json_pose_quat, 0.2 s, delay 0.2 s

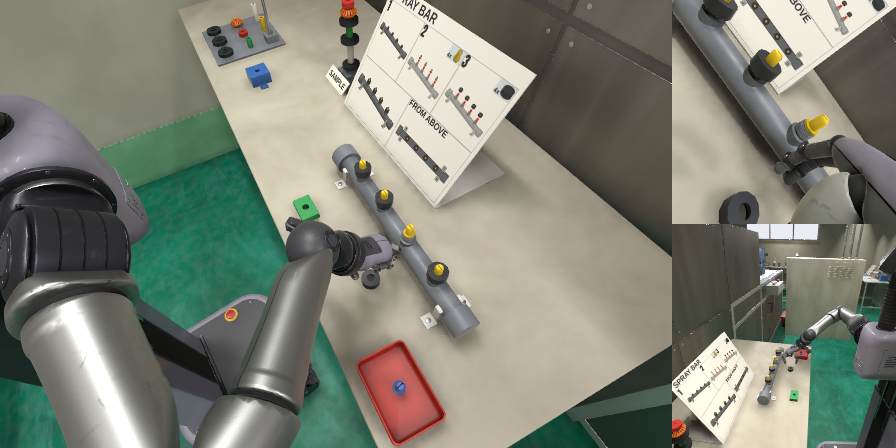R 402 -248 60, 0 -1 -100, 100 -6 0, 51, tips 13 7 104, 20 71 105, 5 71 105, -9 34 55. Base. Camera 231 -478 629, 25 50 -83, 83 -55 -8
{"arm": {"position": [0.402, -0.248, 0.060], "rotation": [0.002, 0.728, 0.685, -0.001], "gripper": 0.051, "thumb": [0.013, 0.007, 0.104], "index": [0.020, 0.071, 0.105], "middle": [0.005, 0.071, 0.105], "ring": [-0.009, 0.034, 0.055]}, "base": [0.000, 0.000, 0.000]}

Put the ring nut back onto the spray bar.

{"arm": {"position": [0.398, -0.248, 0.054], "rotation": [0.002, 0.704, 0.710, -0.001], "ring": [-0.009, 0.033, 0.055]}}
